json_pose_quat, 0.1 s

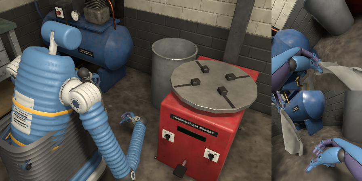R 561 -112 201, -28 76 -58, 94 35 0, 50, tips 15 9 144, 24 74 142, 6 74 142, -9 31 70. L 610 172 400, 9 13 -99, -100 0 -9, 0, tips 13 -39 144, 25 -48 144, 4 -47 141, -10 -36 57. Camera -512 -952 1584, 66 43 -62, 54 -84 -1
{"right": {"position": [0.561, -0.112, 0.201], "rotation": [0.376, -0.507, -0.730, -0.262], "gripper": 0.050, "thumb": [0.015, 0.009, 0.144], "index": [0.024, 0.074, 0.142], "middle": [0.006, 0.074, 0.142], "ring": [-0.009, 0.031, 0.070]}, "left": {"position": [0.610, 0.172, 0.400], "rotation": [0.080, -0.705, 0.704, 0.015], "gripper": 0.000, "thumb": [0.013, -0.039, 0.144], "index": [0.025, -0.048, 0.144], "middle": [0.004, -0.047, 0.141], "ring": [-0.010, -0.036, 0.057]}}

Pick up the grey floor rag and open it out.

{"right": {"position": [0.561, -0.113, 0.201], "rotation": [0.379, -0.507, -0.728, -0.262], "thumb": [0.015, 0.008, 0.144], "middle": [0.006, 0.075, 0.142]}, "left": {"position": [0.609, 0.172, 0.402], "rotation": [0.080, -0.705, 0.704, 0.017], "thumb": [0.019, -0.081, 0.131], "index": [0.018, -0.026, 0.132], "middle": [0.005, -0.030, 0.131], "ring": [-0.009, -0.035, 0.058]}}
